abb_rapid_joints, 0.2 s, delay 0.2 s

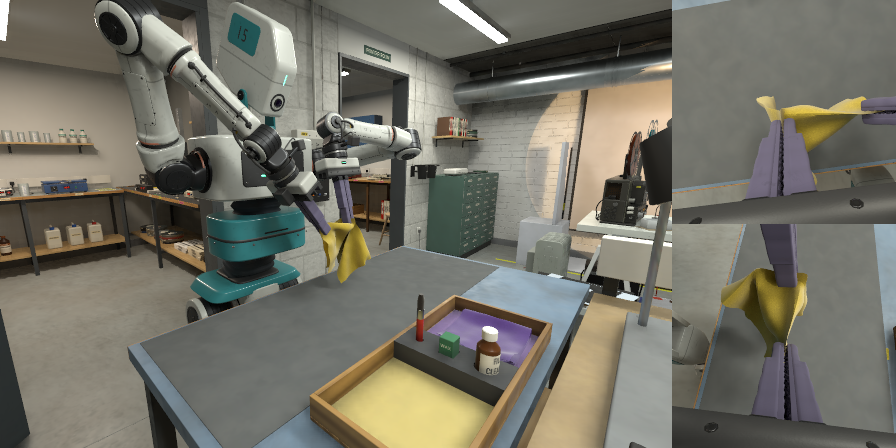R joints 156 18 -146 133 -160 -18 94, 318 14 189, 4 61 -79, 100 -1 5, 2. L joints 104 36 -75 138 101 -100 -78, 309 115 197, 25 0 -97, -1 -100 0, 2. Torso joints 370. Base. Camera 892 -532 364, -68 70 -20, 72 70 -1
T_ROB_R: MoveAbsJ [156.0,17.9,-146.2,132.9,-160.0,-17.8,93.8], vmax, fine, tool0;
T_ROB_R: g_MoveTo 2.3;
T_ROB_L: MoveAbsJ [103.8,35.9,-74.6,137.7,100.9,-100.4,-77.7], vmax, fine, tool0;
T_ROB_L: g_MoveTo 2.0;
Set_torso [370.2];
Set_base [0.0,0.0,0.0];

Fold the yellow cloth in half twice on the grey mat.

T_ROB_R: MoveAbsJ [160.9,12.0,-146.2,132.0,-153.2,-23.7,93.9], vmax, fine, tool0;
T_ROB_R: g_MoveTo 3.6;
T_ROB_L: MoveAbsJ [103.6,37.0,-73.7,138.7,103.8,-100.4,-77.1], vmax, fine, tool0;
T_ROB_L: g_MoveTo 3.4;
Set_base [-0.1,0.0,0.0];
